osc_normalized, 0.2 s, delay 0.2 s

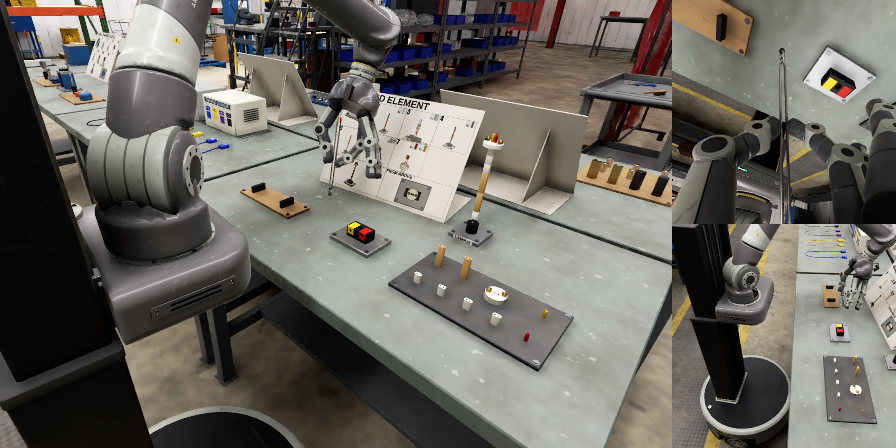R 500 125 190, -41 -3 -91, 46 -87 -18, 4, tips 0 -15 175, 30 100 175, 0 12 177, -30 96 176. Camera -52 -535 504, 56 66 -50, 77 -64 2

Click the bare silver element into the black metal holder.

[0.029, -0.103, -0.008, -0.112, 0.082, -0.088, 1.00, 0.000, 0.000, 0.000, 0.000, 0.000, 0.000, 0.000, 0.000, 0.000, 0.000, 0.000, 0.000]
